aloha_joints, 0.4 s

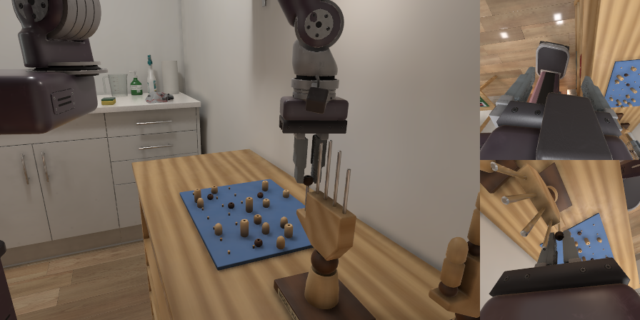R joints 108 41 19 88 0 32 -105, -73 -598 210, 1 1 -100, 7 100 1, 16. L joints -39 21 25 101 0 32 39, 346 -48 276, 0 0 -100, 0 -100 0, 94. Torso joints 832. Base. Camera -555 -450 394, 95 -7 -31, -8 -100 0
[-0.686, 0.365, 0.437, 1.771, 0.001, 0.566, 0.685, 1.00, 1.889, 0.708, 0.333, 1.544, 0.005, 0.564, -1.827, 0.17, 0.832, 0.000, 0.000, 0.000]

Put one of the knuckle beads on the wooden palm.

[-0.686, 0.365, 0.437, 1.771, 0.001, 0.566, 0.685, 1.00, 1.888, 0.717, 0.337, 1.541, 0.006, 0.557, -1.827, 0.00, 0.832, 0.000, 0.000, 0.001]
